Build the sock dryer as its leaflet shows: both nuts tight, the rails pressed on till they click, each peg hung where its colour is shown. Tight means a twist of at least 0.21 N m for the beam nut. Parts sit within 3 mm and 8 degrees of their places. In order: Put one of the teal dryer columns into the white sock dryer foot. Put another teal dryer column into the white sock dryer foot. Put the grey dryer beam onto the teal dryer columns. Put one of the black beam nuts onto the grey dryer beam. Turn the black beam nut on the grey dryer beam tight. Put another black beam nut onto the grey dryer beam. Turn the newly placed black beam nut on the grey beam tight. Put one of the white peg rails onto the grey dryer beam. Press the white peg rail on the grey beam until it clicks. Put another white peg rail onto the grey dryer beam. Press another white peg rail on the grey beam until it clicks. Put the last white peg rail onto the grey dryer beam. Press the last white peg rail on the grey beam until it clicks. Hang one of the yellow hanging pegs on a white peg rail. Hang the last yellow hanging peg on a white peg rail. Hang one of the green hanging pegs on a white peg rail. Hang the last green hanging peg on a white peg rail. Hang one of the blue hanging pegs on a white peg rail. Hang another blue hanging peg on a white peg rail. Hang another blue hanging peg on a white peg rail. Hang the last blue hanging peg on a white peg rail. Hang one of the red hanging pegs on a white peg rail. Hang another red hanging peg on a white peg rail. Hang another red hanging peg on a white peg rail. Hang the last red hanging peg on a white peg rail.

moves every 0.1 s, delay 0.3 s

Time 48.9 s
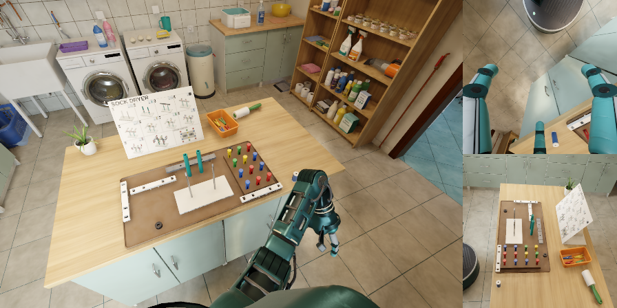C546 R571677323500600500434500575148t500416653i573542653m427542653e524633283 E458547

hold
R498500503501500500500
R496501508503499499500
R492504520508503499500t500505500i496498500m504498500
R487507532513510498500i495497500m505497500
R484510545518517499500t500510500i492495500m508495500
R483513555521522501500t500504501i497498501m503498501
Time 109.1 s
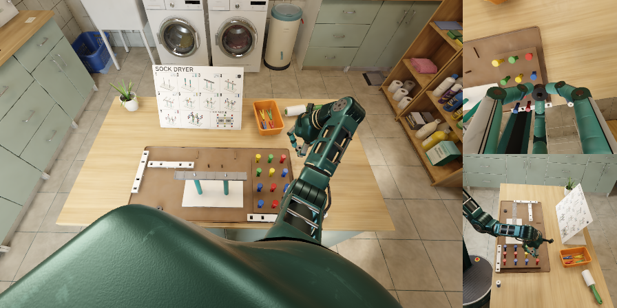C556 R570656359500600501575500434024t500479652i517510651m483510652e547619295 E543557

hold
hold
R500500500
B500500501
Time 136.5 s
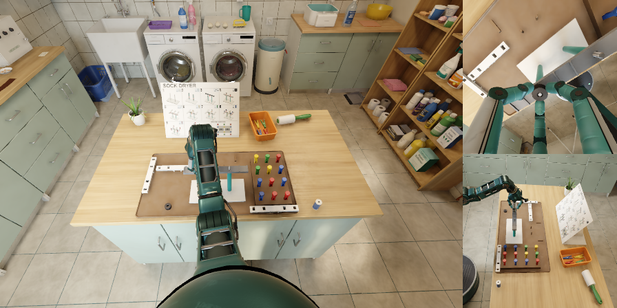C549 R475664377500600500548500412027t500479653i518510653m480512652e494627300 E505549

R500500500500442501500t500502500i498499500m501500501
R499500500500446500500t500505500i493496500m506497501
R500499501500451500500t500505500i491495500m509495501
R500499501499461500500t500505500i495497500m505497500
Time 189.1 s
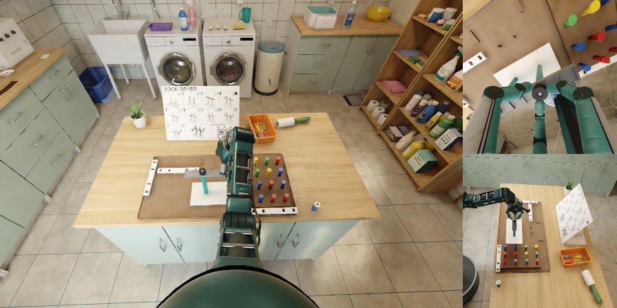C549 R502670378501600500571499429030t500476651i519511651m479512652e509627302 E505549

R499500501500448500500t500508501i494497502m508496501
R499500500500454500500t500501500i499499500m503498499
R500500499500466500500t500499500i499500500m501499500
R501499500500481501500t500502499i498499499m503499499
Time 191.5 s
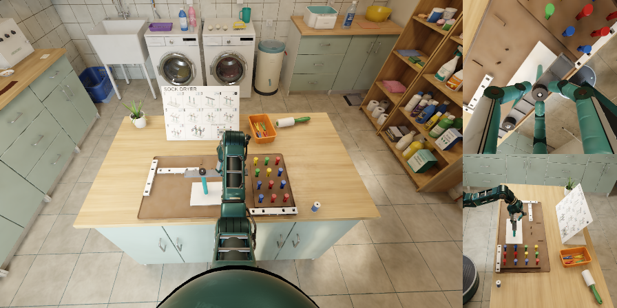C549 R502670378500600500518500402036t500474652i523513652m477513652e505631297 E505549

R501500500499448500500
R501500500500442500500
R500500500500441501500
R500500501500441501500
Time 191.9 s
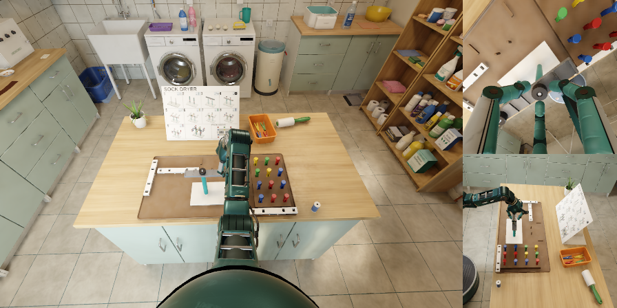C549 R502670378501600499556499417037t500473652i523513653m477514652e508628300 E505549

R499499501500442501500t500505500i495497500m504498500
R499499500500445501500t500510500i491495500m509495500
R499499500500451501500t500502499i497498499m503498499
R499499500500469500500t500506497i491495496m508495496
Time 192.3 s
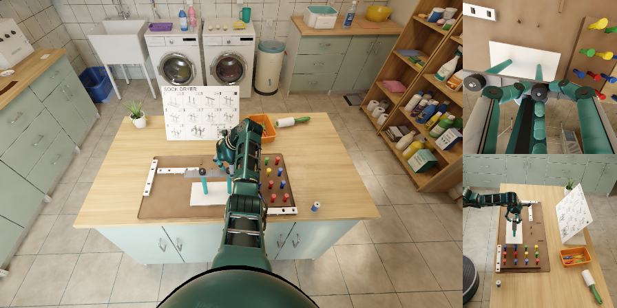C549 R502670378501600500599499487036t500474652i523513653m477513652e512617310 E505549

R500499500500491500500t500510495i488493493m512493493
R500499500500517500500i487493494
R500499499500537500500t500507498i491495496m509495496
R500499499500550500500
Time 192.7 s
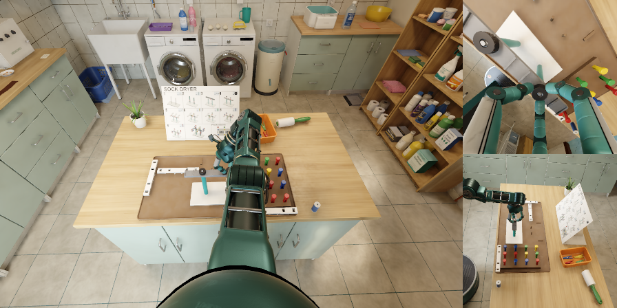C549 R502670378500600501594500533023t500480651i517510651m482510651e512605318 E505549

R500499500500556500500t500508497i490494495m510494496
R500500500500559500500t500509496i488493494m512493495
R500500499500561500500t500511495i487492493m514492493
R500500499501560500500
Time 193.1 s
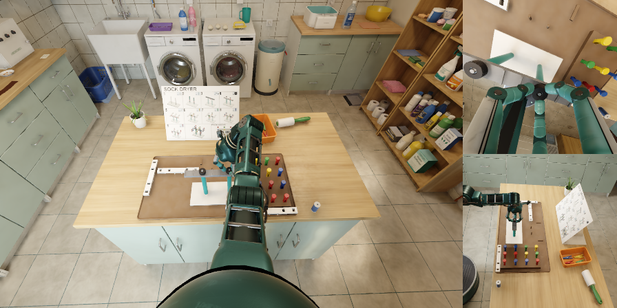C549 R502670378500600500598500479023t500480652i517510652m483510651e512616311 E505549

R500501500501560500500t500510495i488493493m512493493
R500500501501544500500t500504498i494497497m506497497
R500500501500522500500t500499500i500500501m500500501
Rt500498500i501500500m499500500
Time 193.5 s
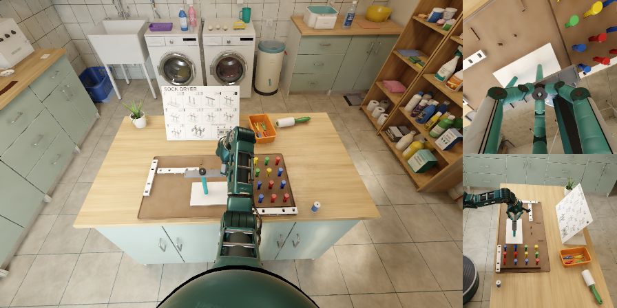C549 R502670378500600500548500412022t500480651i516509651m483510651e508628300 E505549

R499500500500500500500t500498500i501501500m499501500
R499501500500483500500t500498500i502501499m499501499
R499501500500460499500t500497500i503502499m498501499
R500500500500446500500
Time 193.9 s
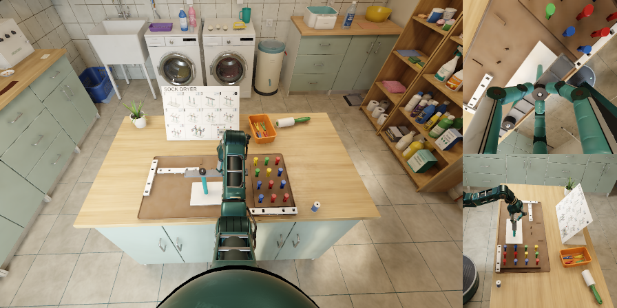C549 R502670378500600500519500402026t500479651i518510652m481511652e505630298 E505549

R501500500500441500500t500498500i502501500m498501500
R501499500499441500500t500498501i502501501m498501501
R500499500499441501500t500499501
R500499501500445501500t500505501i496498501m504498501
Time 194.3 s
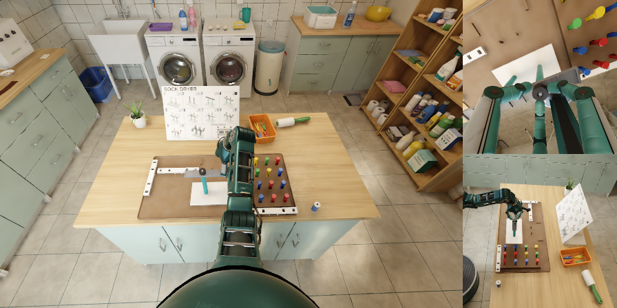C549 R502670378501600500577499436032t500475652i521512651m479512651e509626303 E505549

R500499501500450501500t500508500i494497500m506497500
R500499500500457500500t500504498i495497498m505497498
R500499499500472500500t500501500i498499500m500500501
R500500499500491500500m499500500
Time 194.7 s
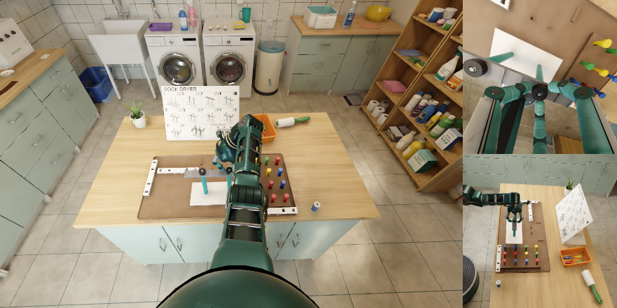C549 R502670378500600501599500510027t500479653i519511652m481511652e512612314 E505549

R500500500499516500500t500505499i495497499m506497498
R500500499499536500500t500509496i490494495m511493494
R501500499500549500500i491495495m511494495
R500500499501555500500t500509496i490494495m511494495
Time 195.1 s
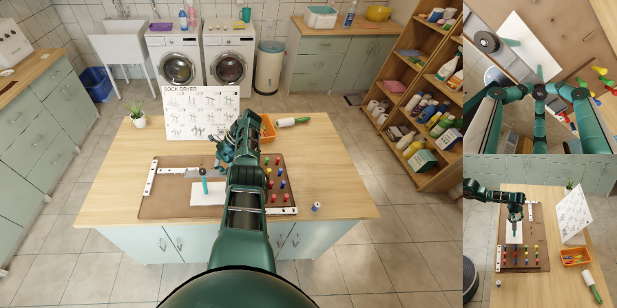C549 R502670378500600500597500525025t500480653i517510652m481511652e512607317 E505549

R500500499501559500500t500510496i489494494m512493494
R500500499501560500500t500511495i488493493m514492493
R500500499500560500500t500512495i486492492m515491492
R500500499500560500500i487492493
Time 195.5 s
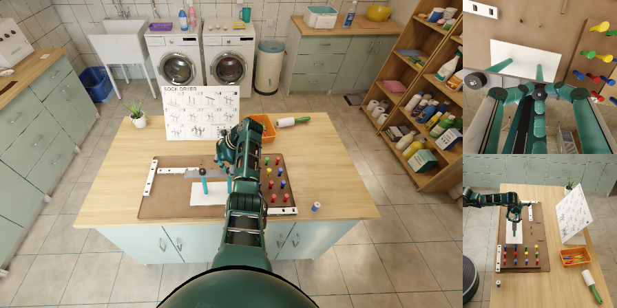C549 R502670378501600500587499451022t500481652i516509652m482510652e510623305 E505549

R499500500501546500500t500506498i494496497m507496497
R499500500501524499500t500499500i500500501m499500500
R499500500501508499500i501500500
R500500500500501499500t500498500i501501500m499501500
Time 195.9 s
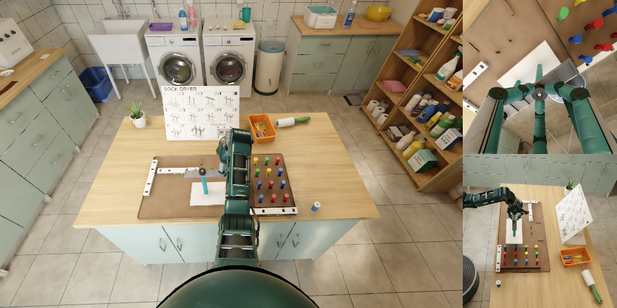C549 R502670378499600500526500403022t500481652i516509651m482510652e506630298 E505549

R500500500500485499500t500498500i501501499m498501500
R500500500500463499500t500497500i502501500m497502500
R501500500500447500500t500497500i503502500
R501500501500441500500
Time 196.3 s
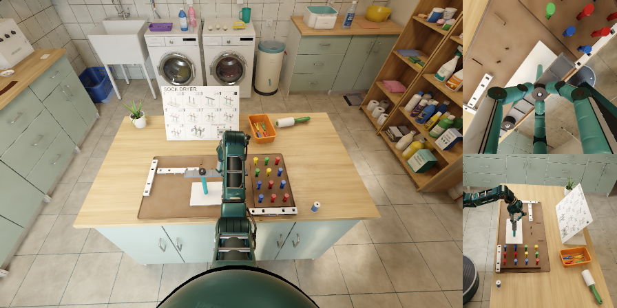C549 R502670378500600500527500404027t500478652i518511652m481511652e505631298 E505549

R501499501500441501500t500498500
R500499501499441501500t500501500
R500499501500443500500t500505500i497498500m505497500
R500499501500447500500m508495500
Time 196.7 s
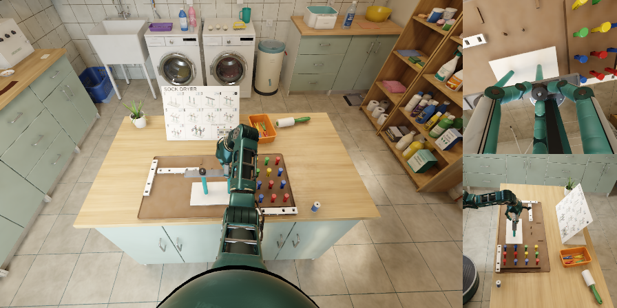C549 R502670378501600500588500452033t500475652i521512652m478513652e510624305 E505549

R500500500500456501500t500505500m504498500
R500499499499472501500t500499500i497498500
R500499500500494500500t500499500i497498501m500500499
R500500501500520499500t500504499i497498499m505497498
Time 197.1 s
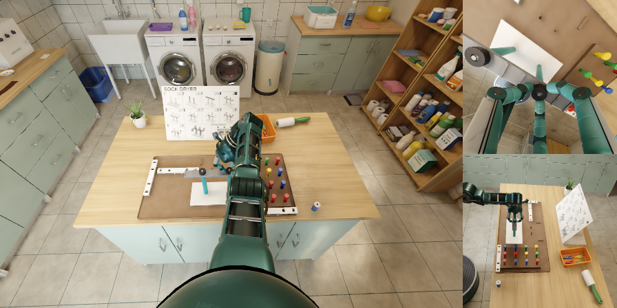C549 R502670378500600501597500525026t500479653i519511652m482510653e512607317 E505549

R500501501500539500500t500510496i492495495m511494495
R500500499500550500500i492495495m512493495
R500500500500556500500t500510496i491495495m513493494
R500500500500560500500t500511495i490494495m514492493
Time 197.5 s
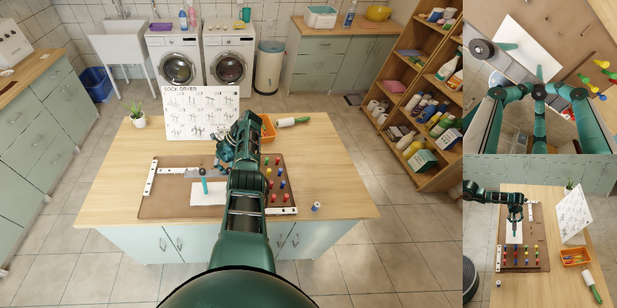C549 R502670378500600500600500506023t500479653i516509652m482510652e512612314 E505549

R500500500501561500500t500513495i488493494m515491492
R500500499501560500500t500514494i487492493m517490491
R499500499501558500500t500512495i489494494m515492492
R499500500501542500500t500505498i495497498m506496497
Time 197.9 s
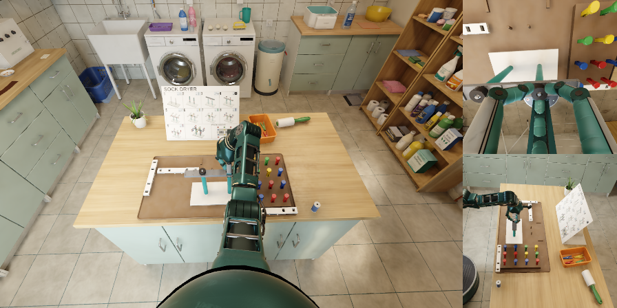C549 R502670378500600499571499430022t500480652i516509651m483510652e509626302 E505549

R499500500500521500500t500499500i501500500m499500500
Rt500498500m499501500
Rt500498500i501501500m498501500
Rt500498500i501501500m498501500
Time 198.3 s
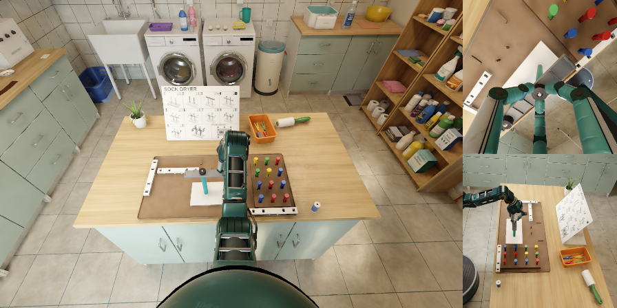C549 R502670378500600501521501402023t500480653i516510652m483510652e505631297 E505549

Rt500496500i504502500m496502500
Rt500496500i505503500
hold
R500500500500496500500
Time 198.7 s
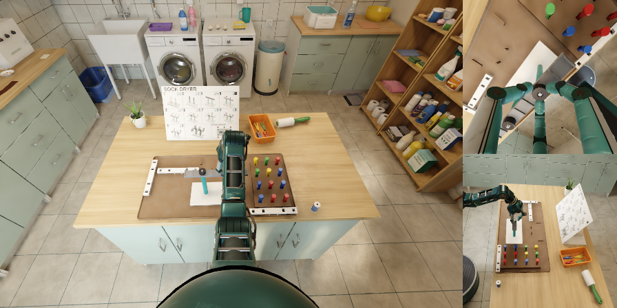C549 R502670378500600500519500402029t500476653i519511652m480512652e505631297 E505549

R501500499500477500500
R501500499500455500500
R501500500500443500500
R501500501500441500500
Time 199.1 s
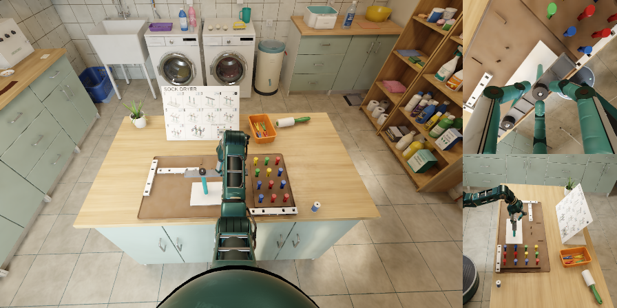C549 R502670378500600500524500403036t500474653i523513652m477513653e505631298 E505549

R501499501500441500500
R500500501500441501500t500503500i499499501m503499500
R500500501500445501500t500509500i494496501m507496500
R499499500500449501500t500506500i491495500m504497500
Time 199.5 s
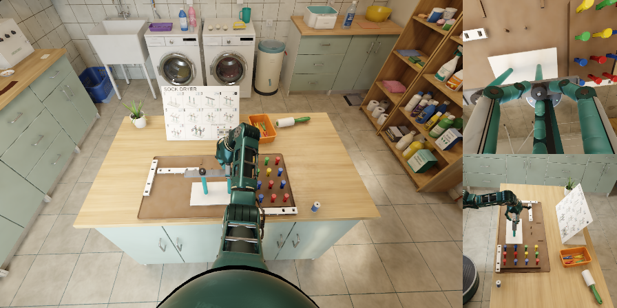C549 R502670378501600500587499450036t500473653i523513652m477513653e510625303 E505549

R499499500499462500500t500506500i495497500m505497500
R500499500499479500500t500499499i495497499m501500499
R501500500500504500500t500506497i494497497m508495496
R501500500500527500500t500511495i488493494m514492493
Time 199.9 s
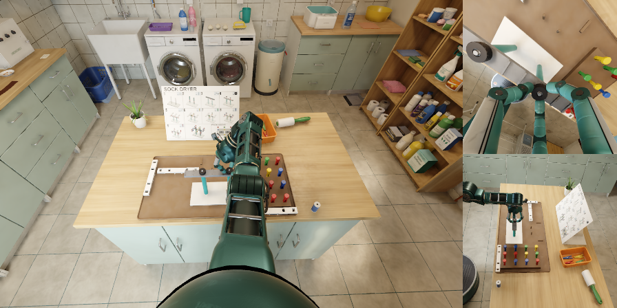C549 R502670378500600501597500524025t500479653i518510653m482511653e512610315 E505549

R500500499500543500500t500516493i485491491m518489490
R501500500500552500500m517490491
R500500500500557500500t500514494
R500499499501560500500
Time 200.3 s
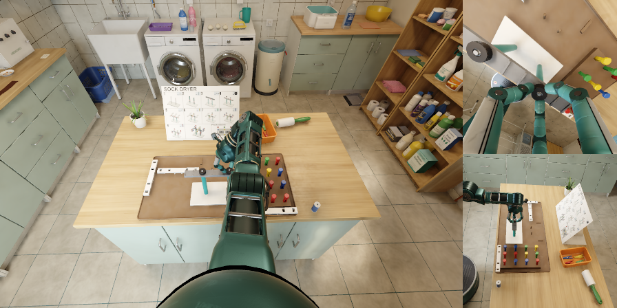C549 R502670378500600500600500510022t500480652i516509652m483510652e512609316 E505549

R500499499501560500500m517490491
R499500500500560500500
R499500500500555500500t500510496i490495495m512492494
R499499500501535500500t500503499i497498499m504498499
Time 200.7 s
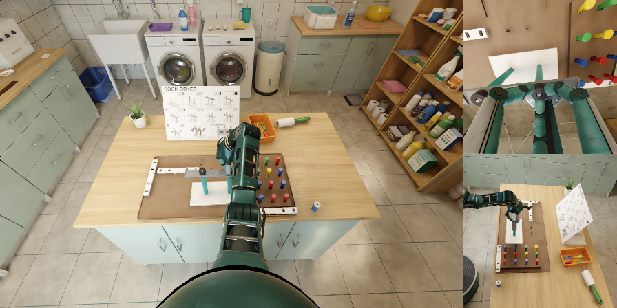C549 R502670378500600500574500433021t500480652i515509652m483510652e510625304 E505549

R499500501501515499500t500499500i501500500m499500500
R499500501t500498500
R500500500500495500500t500498499i501501499m499501499
R500500500499474500500t500497500i501501499m499501499
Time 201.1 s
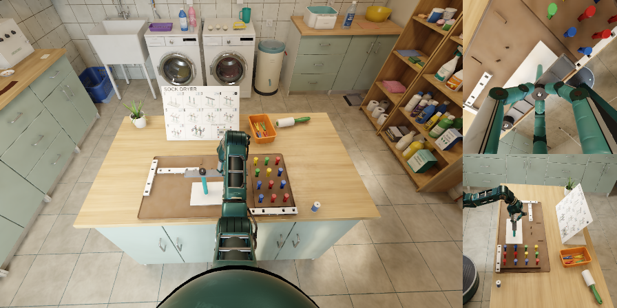C549 R502670378500600500519500402024t500480653i517510653m482511653e505631297 E505549

R500500500499453500500t500495500i505503499m496502499
R500500500500443500500i505503500m496502500
R501501500500441501500t500497500
R500500501500441501500i502501501
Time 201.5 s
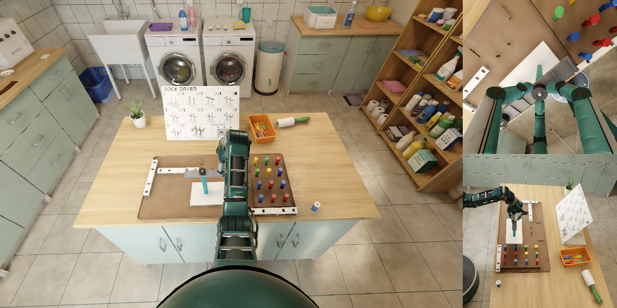C549 R502670378501600500551499414030t500476652i519511652m480512652e507629300 E505549

R500499501500441501500t500503500i498499501m502499501
R500500500500445500500t500509500i493496500m507496500
R499500500500450500500t500502499i498499499m502499499
R499499499499464500500t500501500i499500500m501499500
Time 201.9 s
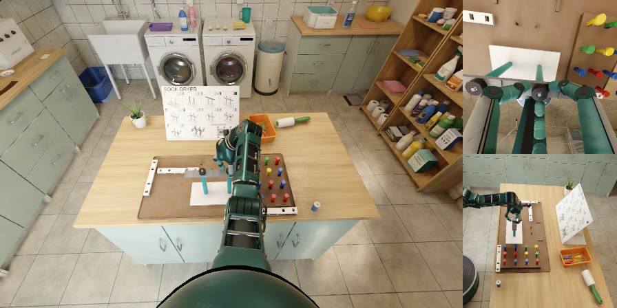C549 R502670378500600501596500471036t500474652i523513652m477513652e511622306 E505549

R500499499499481500500t500499500i496498500
R500500500500506500500t500499501i497498501m499500501
R500500500500529500500t500499500i496498500
R501500499500544500500t500502499i498499499m503498499
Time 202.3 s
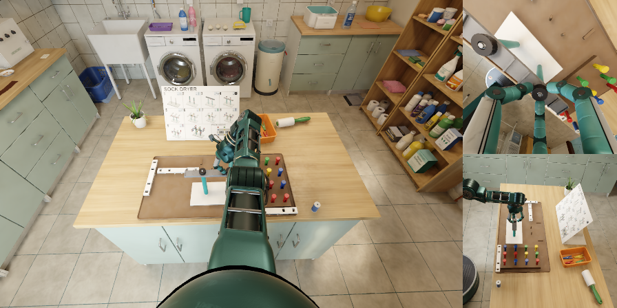C549 R502670378500600500595500532029t500478652i520511652m480512652e512606318 E505549

R501500499500553500500t500508497i492495496m510495496
R500500499500558500500t500512495i486492492m515491492
R499501498501560500500t500513495i485491492m516491492
R499500499501560500500t500512495i486492492
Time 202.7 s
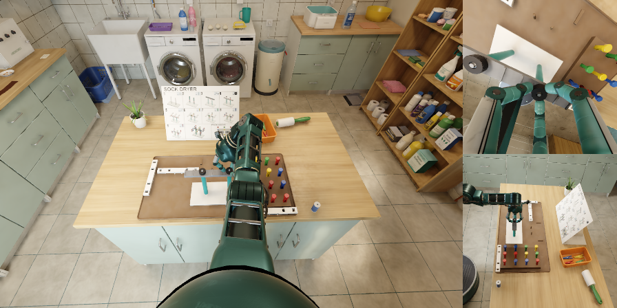C549 R502670378501600500599499490026t500478652i516510652m481511652e512614313 E505549

R498500499501561500500
R498500500501554500500t500507497i491495495m510494495
R498499501501533500500t500502499i498499499m502499499
R498500501500513500500t500499500i501500500m499500500
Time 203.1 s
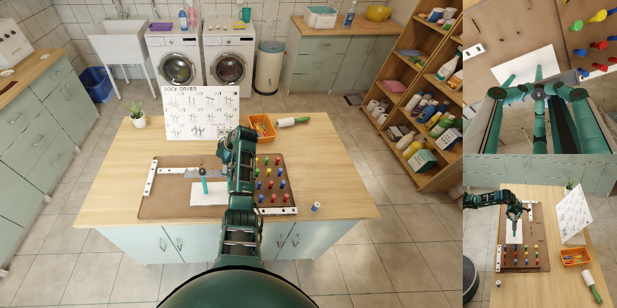C549 R502670378500600500557500418022t500480652i515509652m483510652e508628301 E505549

Rt500498500i501500500m499501500
R499500501500493499500t500498500i501500500m499501500
R500500500500471499500t500497500i501501500m498501500
R500501500499452499500i502501499m497502500
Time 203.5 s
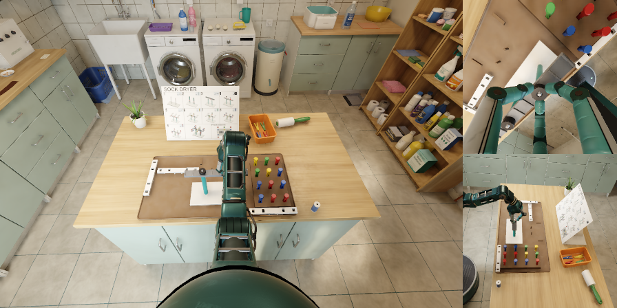C549 R502670378499600500519500402026t500479652i517510652m481511652e505631297 E505549

R501500501500443500500m498501500
R501500501500441501500
R501500501500440501500
R500499501500442500500t500502501i498499501m503499501
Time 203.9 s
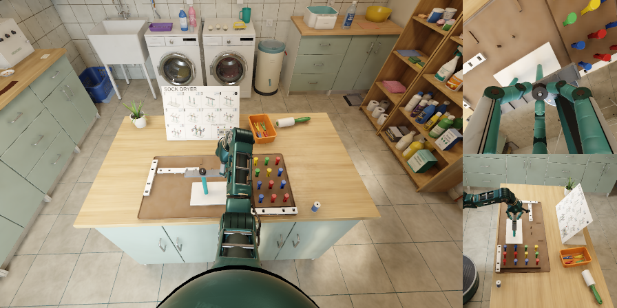C549 R502670378501600500569499428031t500476652i520511652m479512652e509627302 E505549

R500499500500448500500t500508501m503498500
R499499500500454500500t500504501i497498501m504498500
R500499500500465501500t500502500i496498500m505497500
R501499500499480501500t500499499i496497500m501500500
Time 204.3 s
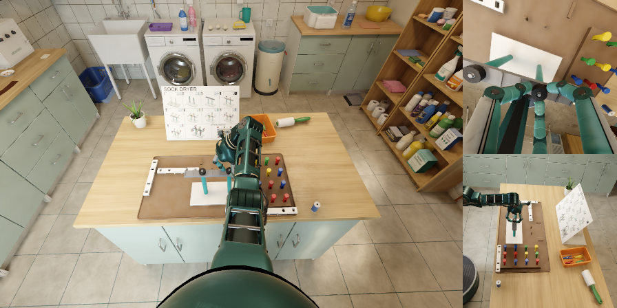C549 R502670378501600501600499501028t500478653i519511652m480512653e512614313 E505549

R502500500499502500500t500507497i495497497m506497497
R501500500500525499500t500512495i490494494m510494494
R500500499500541500500t500515494i487492492m514492492
R501500500501552500500t500515494i486491492m515491492
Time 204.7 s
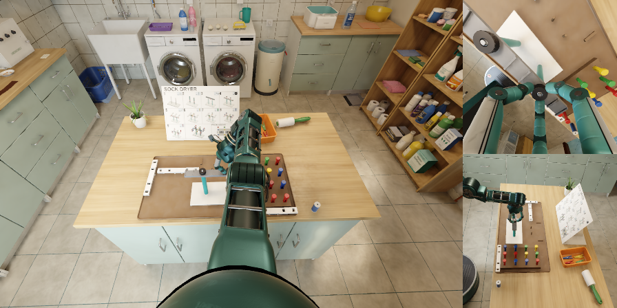C549 R502670379500600500594500534025t500479653i517510653m481511653e512604319 E505549

R501500500500558500500i485491492m515491492
R501499499500560500500m515491492
R500499499500560500500m515491492
R500499499501560499500
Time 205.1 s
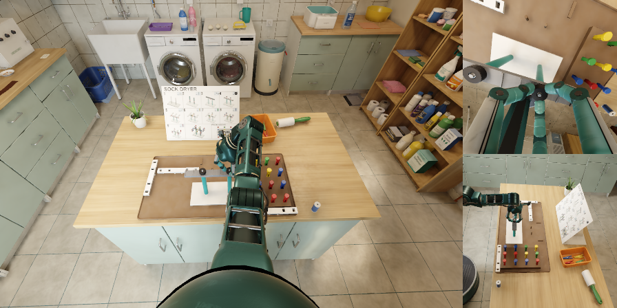C549 R502670378500600500596500473022t500481652i516509652m483510652e512617310 E505549

R500499499501557499500t500510496i489493494m511493494
R500498499501537500500t500503499i496498498m504497498
R500499500501516500500t500499500i501500500m499500500
R500499500500504499500t500499500
